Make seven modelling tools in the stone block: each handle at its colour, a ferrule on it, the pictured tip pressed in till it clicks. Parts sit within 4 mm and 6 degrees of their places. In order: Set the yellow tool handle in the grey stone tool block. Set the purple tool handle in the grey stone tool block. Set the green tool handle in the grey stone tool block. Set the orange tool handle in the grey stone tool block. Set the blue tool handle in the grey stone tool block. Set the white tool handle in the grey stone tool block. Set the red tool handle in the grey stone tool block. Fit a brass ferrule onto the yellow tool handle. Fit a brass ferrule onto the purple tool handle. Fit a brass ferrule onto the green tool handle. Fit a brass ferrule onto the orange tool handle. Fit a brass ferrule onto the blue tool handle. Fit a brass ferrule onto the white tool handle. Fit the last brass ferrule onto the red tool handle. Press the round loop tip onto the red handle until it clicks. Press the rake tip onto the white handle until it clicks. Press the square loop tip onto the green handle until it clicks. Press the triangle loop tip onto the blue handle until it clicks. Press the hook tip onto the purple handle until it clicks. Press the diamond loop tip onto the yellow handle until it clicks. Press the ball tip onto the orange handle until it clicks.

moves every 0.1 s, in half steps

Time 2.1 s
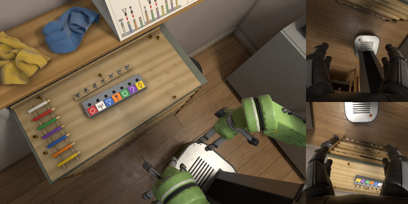C574 R568665269500600500435500424126t518426647i518574647m482574647r482426647e638630256 L521665227500600500565500576126t518574647i518426647m482426647r482574647e574629177

hold
R490500511 L487496502500506506500
R471500530 L464490507497518516500
R457498546e473498505 L430476520493534533500e472520526
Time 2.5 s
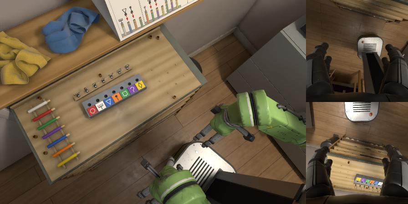C574 R564665273500600499435500424126t518426647i518574647m482574647r482426647e635630256 L516664228492600499571507570126t518574647i518426647m482426647r482574647e572629178

R454498554e447496513 L395458536489550549500e479518518
R460500562e467500510 L379438550488554559500e460518541
R466498569e452498522 L383424557488552559500e476514528
R479498573 L394412561488546559500
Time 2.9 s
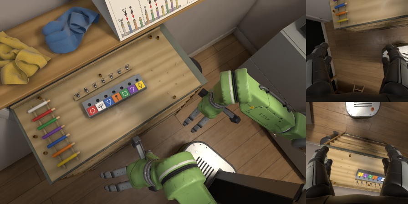C574 R555665287501600499435500424126t518426647i518574647m482574647r482426647e624629260 L490651238453588501582543538126t518574647i518426647m482426647r482574647e565632186

R490498577 L406402565488542559500
R506500580 L417392569489540562500
R518498584 L429386571490536560500
R531498587 L442378571493532559500
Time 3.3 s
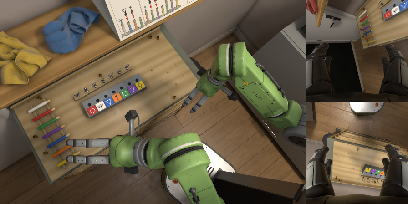C574 R557665304500600499435499424126t518426647i518574647m482574647r482426647e619628265 L472627253423563511564576513126t518574647i518426647m482426647r482574647e559632194

R543498589 L453374570493530559500
R556498589 L464368568494526559500
R568498587 L475364567495524558500
R577498584 L488362566497522558500
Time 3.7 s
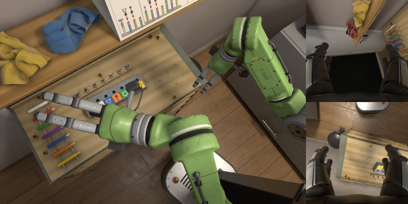C574 R569665323499600499435499424126t518426647i518574647m482574647r482426647e619627270 L464599268407529524529596499126t518574647i518426647m482426647r482574647e555630203

R584500582 L499362563497522558500
R588500577 L510360558499520557500
R591498574 L519360555499518557500
R591498567e511506529 L533360552499516557500e497476520
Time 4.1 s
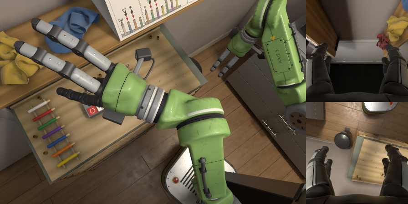C574 R588665340499600499435499424126t518426647i518574647m482574647r482426647e622625275 L466569282407491536489599496126t518574647i518426647m482426647r482574647e552628210

R589500562 L544362549501516558500e501470515
R583498554 L555364544501516558500
R577498547 L564368541503516558500
R570498541e506500515 L574374536503516558500e497480522
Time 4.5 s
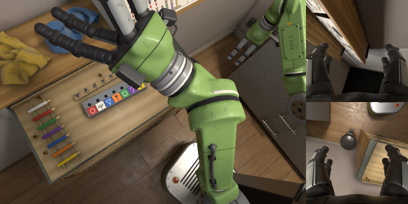C574 R605665352499600499435499424126t518426647i518574647m482574647r482426647e625625280 L478539292422456544451587500126t518574647i518426647m482426647r482574647e552622214

R560498533e506502513 L584378533506516557500e497478520
R550498526e505504510 L595386531506516557500e497478520
R542498521 L605394528505516559500
R531498515 L614404524503518560500
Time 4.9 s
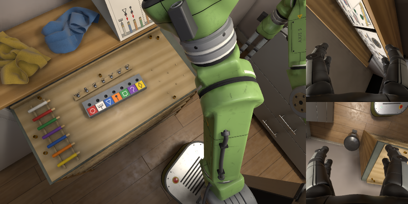C574 R615665358499600499435499424126t518426647i518574647m482574647r482426647e628625285 L500515299451428549421560509126t518574647i518426647m482426647r482574647e552617219

R522498510 L623414523503518560500
R513498505 L629430523500522561500
R508498501 L637446526498524563500e492484529
R505498498 L640470529491526563500e492488529
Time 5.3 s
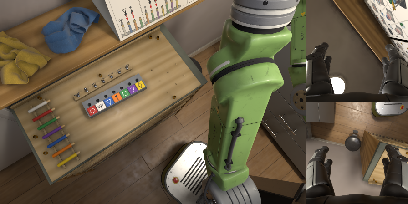C574 R618666359500600500435500424126t518426647i518574647m482574647r482426647e629625286 L529501305493416553405522522126t518574647i518426647m482426647r482574647e551614225

L643494534485526562500e493484525
Re499500502 L637522539477528562500e498478512
L627550544467530559500
L606580549457528553500
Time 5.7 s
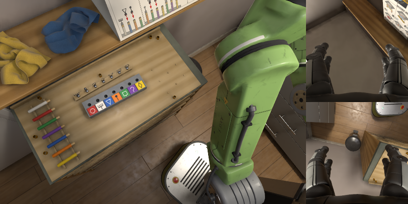C574 R618665359500600500435500424126t518426647i518574647m482574647r482426647e629625286 L558509315537433565409488540126t518574647i518426647m482426647r482574647e552610228

L582606551446522547500
L551624549438516538500
L522636546433508528500
L497642539430500518500e493498502
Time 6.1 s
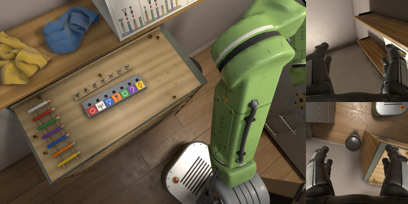C574 R618665359500600500435500424126t518426647i518574647m482574647r482426647e629625286 L567536327555476580416489554126t518574647i518426647m482426647r482574647e552607226

L476642532430494512500e493502502
Re499492502 L461640522431486504500e490508503
L449636512432480500500
L439634500434474494500
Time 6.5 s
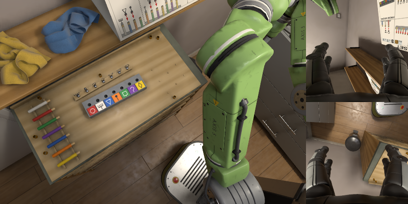C574 R618665359500600500435500424126t518426647i518574647m482574647r482426647e629624286 L558568332545519587411513544126t518574647i518426647m482426647r482574647e551609226

L430630489436468491500e498506489
L425626478438462489500e497510490
L421622471443458489500e496514492
L416616461446452486500e498512487
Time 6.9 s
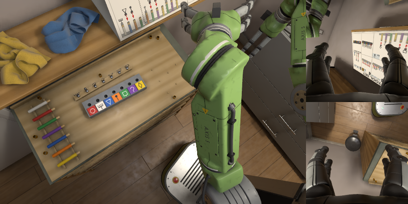C574 R618665359500600500435500424126t518426647i518574647m482574647r482426647e629625286 L541596327524553581406533507126t518574647i518426647m482426647r482574647e550612223

L416612450448448484500e498516489
L415604439450444485500e498514487
Re499498502 L414602430452440486500e498518489
L417594423456434487500e499518485
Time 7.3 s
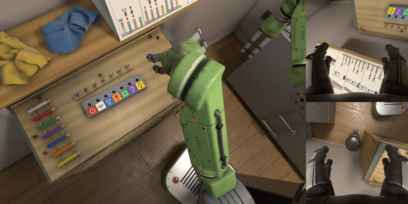C574 R618665359500600500435500424126t518426647i518574647m482574647r482426647e629625286 L522619314501577563418537456126t518574647i518426647m482426647r482574647e550616219

L420592413459432490500e503514480
Re499496502 L421584403463428491500e500520481
L424578396467424493500e501518479
L428572389468420495500e505514474
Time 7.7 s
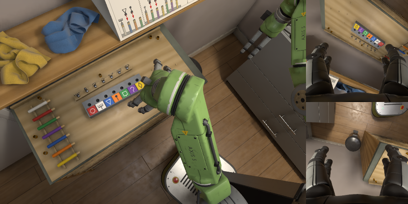C574 R618665359500600500435500424126t518426647i518574647m482574647r482426647e629624286 L504637293480591536457524413126t518574647i518426647m482426647r482574647e550620214

L433564382470420500500e504516476
L440560374471418505500e507520475
L446552369473414510500e507516473
L453542365476412515500e510516472
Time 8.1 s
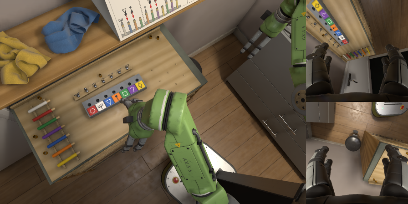C574 R618665359500600500435500424126t518426647i518574647m482574647r482426647e629624286 L491649265465594499515505401126t518574647i518426647m482426647r482574647e551623208

L461536360478412520500e510520470
L472526378483426519500e509516474
L482516409488446517500e506508481
L490506448492468512500
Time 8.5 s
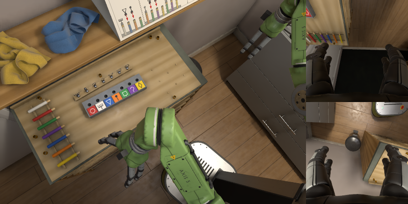C574 R618665359500600500435500424126t518426647i518574647m482574647r482426647e629624286 L485654242460587471559500419126t518574647i518426647m482426647r482574647e553627202

L497502478
hold
hold
R501498498 L503500499500500500500
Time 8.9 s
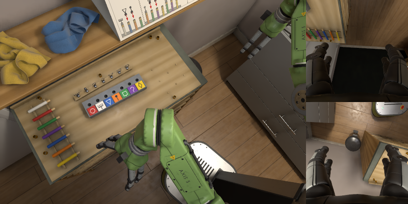C574 R618665359500600500435500424126t518426647i518574647m482574647r482426647e629624286 L485654241460586469561500421126t518574647i518426647m482426647r482574647e554627202

L501500498
hold
R502496494
hold
hold
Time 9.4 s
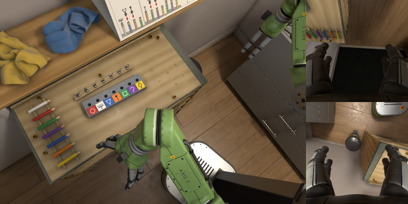C574 R618665359500600500435500424126t518426647i518574647m482574647r482426647e629624285 L485654241460586469561500421126t518574647i518426647m482426647r482574647e553627202

hold
R499502497 L501502498
R499512497e499518504 L501512498e499514502
R501524498e499532504 L501526496e499530502
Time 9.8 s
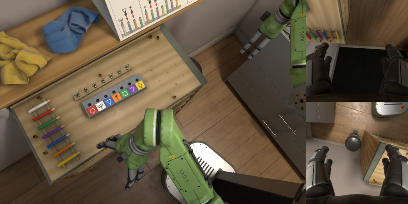C574 R618667359500600500435500424126t518426647i518574647m482574647r482426647e629625285 L485656241460586469561500421126t518574647i518426647m482426647r482574647e553628202

R501536498e499542502 L501538496e499542502
R501546498e499546502 L501546498e500548500
R501556496e500554500 L501558498e500552500
R501554496e500552500 L501554498e500552500
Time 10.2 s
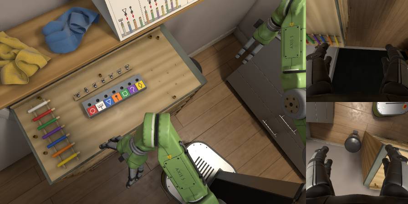C574 R618678359500600500435500424126t518426647i518574647m482574647r482426647e629635285 L485667241460586469561500421126t518574647i518426647m482426647r482574647e554638202

R501550496e500550500 L501550496e500548500
R501546498e499548502 L501546498e500546500
R501544498e499546502 L501544498e499546502
R499544497e499546502 L501544498e499546502
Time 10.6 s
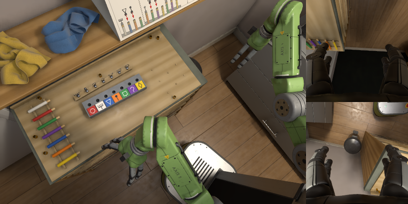C574 R618688359500600500435500424126t518426647i518574647m482574647r482426647e629645285 L485677241460586469561500421126t518574647i518426647m482426647r482574647e554648202

R499544497e499546502 L501546496e500546500
R501542498e499544502 L501544496e500546500
R501540496e499542502 L499542497e499544502
R501540496e500542500 L499540497e499542502
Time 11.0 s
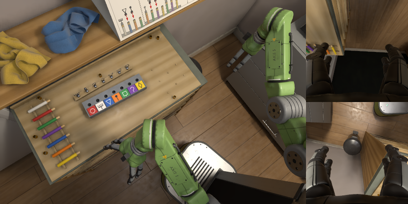C574 R618698359500600500435500424126t518426647i518574647m482574647r482426647e629655285 L485687241460586469561500421126t518574647i518426647m482426647r482574647e554657202

R501536498e499540502 L501538496e499540502
R501528498e499534504 L501528498e499536502
R501516498e499520502 L501516498e499522504
Re499508504 L501504498
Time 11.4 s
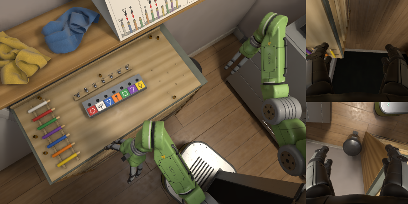C574 R618703359500600500435500424126t518426647i518574647m482574647r482426647e629662286 L485692241460586469561500421126t518574647i518426647m482426647r482574647e553664202

hold
R501498496
hold
hold
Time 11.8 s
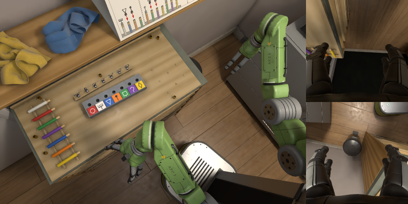C574 R618703359500600500435500424126t518426647i518574647m482574647r482426647e629662286 L485692241460586469561500421126t518574647i518426647m482426647r482574647e553664202

B502502498
B507509494
B515518487
B523528481
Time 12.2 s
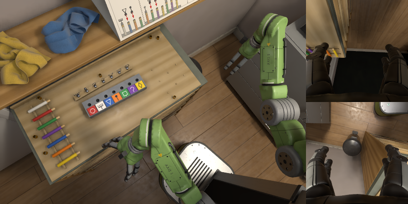C574 R617703358499600500433499425126t518426647i518574647m482574647r482426647e625662284 L481691243459586470559500419126t518574647i518426647m482426647r482574647e549665202

B530536475
B535543470
B539547466
B542549464
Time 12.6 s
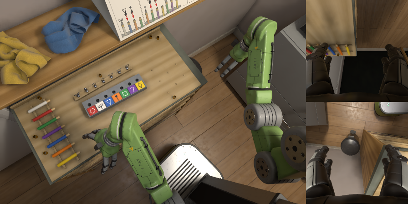C574 R605703353500600500427500432126t518426647i518574647m482574647r482426647e610662280 L460692251457586474551500414126t518574647i518426647m482426647r482574647e527665204

B543550464
B542549465
B539546467
B534541470
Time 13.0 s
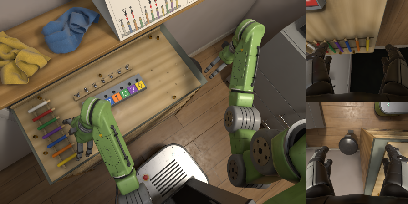C574 R594703350500600500420500440126t518426647i518574647m482574647r482426647e591662276 L438692263454586479543500409126t518574647i518426647m482426647r482574647e500665210

B529535475
B522527481
B514518488
B506508494
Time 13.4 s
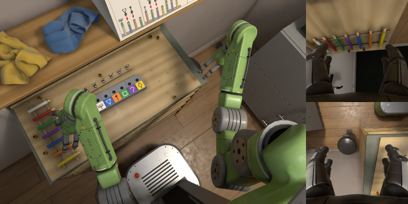C574 R587703348500600500417500444126t518426647i518574647m482574647r482426647e580662275 L428692270454586481538500408126t518574647i518426647m482426647r482574647e485664214

hold
hold
hold
hold
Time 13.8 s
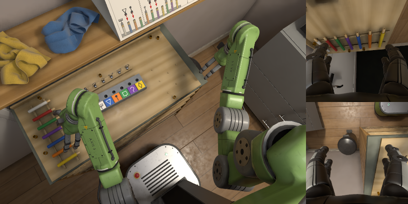C574 R589703348499600500417499444126t518426647i518574647m482574647r482426647e580662275 L430691270453586481538500407126t518574647i518426647m482426647r482574647e485665214

hold
hold
hold
hold
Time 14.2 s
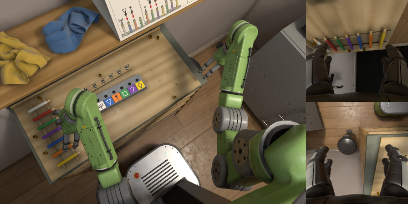C574 R588703348500600500417500444126t518426647i518574647m482574647r482426647e579662275 L429692270453586481538500407126t518574647i518426647m482426647r482574647e485665214

L503506480498496506500t500498500i500502500m500502500r500498500
L504516459494490511500t500492500i500508500m500508500r500492500
L506528432490482516500t500488500i500512500m500512500r500488500
L508536416487478519500t500489500i500511500m500511500r500489500
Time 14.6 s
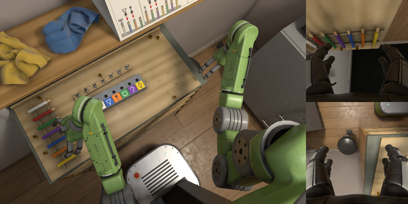C574 R589703348500600500417500444126t518426647i518574647m482574647r482426647e580662275 L430696260448581472546500411111t518564647i518436647m482436647r482564647e487667209

L508542410489478520500t500492500i500511500m500511500r500489500
L503542417492482518500t500494500i500511500m500511500r500489500
L500538439494488511500t500495500i500511500m500511500r500489500
L497530465496494505500t500495500i500511500m500511500r500489500
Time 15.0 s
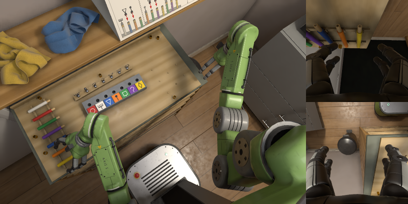C574 R589703348500600500417500444126t518426647i518574647m482574647r482426647e580662275 L430704245444574463556500417090t518555647i518449647m482449647r482551647e492672197

L497518484t500493500i500511500m500511500r500489500
Lt500492500i500511500m500511500r500489500
Lt500491500i500511500m500511500r500489500
Lt500491500i500512500m500512500r500488500
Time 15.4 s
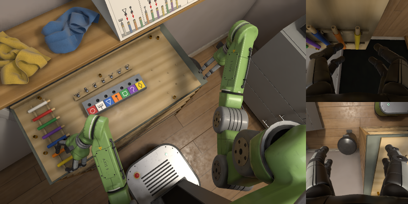C574 R588703348500600500417500444126t518426647i518574647m482574647r482426647e579662275 L430705244443573462556500417067t518545647i518462647m482462647r482538647e492673196

Lt500491500i500512500m500512500r500488500
Lt500491500i500512500m500512500r500488500
L501500496t500489500i500513500m500513500r500487500
Lt500488500i500512500m500512500r500488500
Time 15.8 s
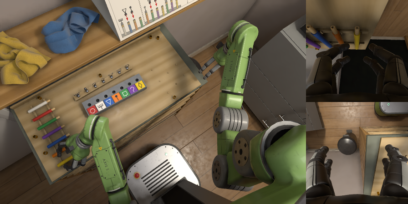C574 R589703348500600500417500444126t518426647i518574647m482574647r482426647e580662275 L430706243443573462556500417040t518533647i518477647m482477647r482523647e492673196

Lt500487500i500506500m500506500r500494500
Lt500487500i500504500m500504500r500496500
Lt500496499i500507498m500507498r500493498
Lt500490496i500518493m500518493r500482493
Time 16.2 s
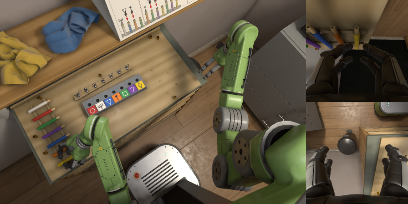C574 R589703348500600500417500444126t518426647i518574647m482574647r482426647e580662275 L430706243443573462556500417019t518521646i518485646m482485646r482515646e492673196

L499504497t500497499i500503499m500503499r500497499
L499514497t500491498i500508497m500508497r500492497
L500524500t500501502i500490503m500491503r500509503
L500526500
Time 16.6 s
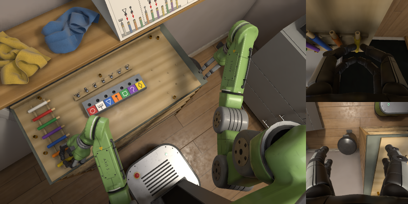C574 R589703348500600500417500444126t518426647i518574647m482574647r482426647e580662275 L430709244443573462556500417009t518515646i518489645m482489645r482511645e492674196

L500520500i500491503
hold
Li500499501
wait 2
Lt500495500i500506500m500504501r500496501
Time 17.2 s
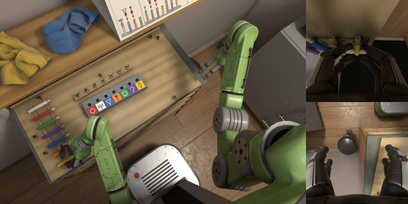C574 R589703348500600500417500444126t518426647i518574647m482574647r482426647e580662275 L430711244443573462556500417018t518517647i518483647m482484646r482516646e492675196

hold
Lt500495500i500506500m500505500r500495500
Lt500500499i500501500m500506500r500494500
Lt500500499i500501499m500506499r500494499
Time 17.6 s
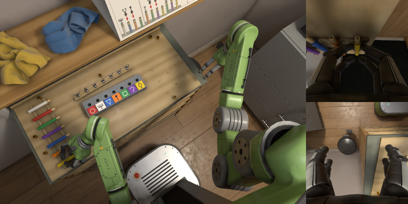C574 R589703348500600500417500444126t518426647i518574647m482574647r482426647e580662275 L430711244443573462556500417011t518514647i518486648m482489647r482511647e492674196

Lm500506500r500494500
Li500504498m500502499r500498499
Lt500495498i500509497m500505497r500495497
Lt500491497i500513495m500510495r500490495
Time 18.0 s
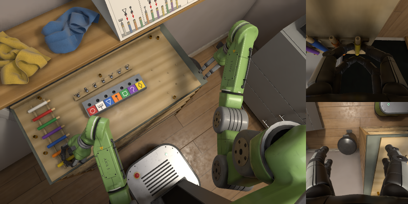C574 R589703348500600500417500444126t518426647i518574647m482574647r482426647e580662275 L430711244443573462556500417010t518514646i518488647m482493646r482507646e492675196

Lt500490496i500514494m500512494r500488494
Lm500511495r500489495
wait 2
L499484497
L502470501501500498500
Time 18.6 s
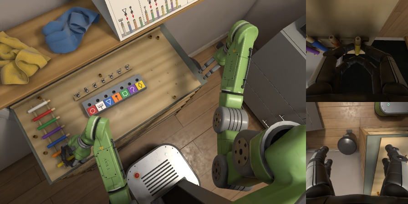C574 R589703348500600500417500444126t518426647i518574647m482574647r482426647e580662275 L430710244443573462556500417009t518513646i518488646m482494645r482506645e492674196

L516464514506500494500
L533468534514500490500
L551472560522498484500e495480526
L566478578529498476500e492482535
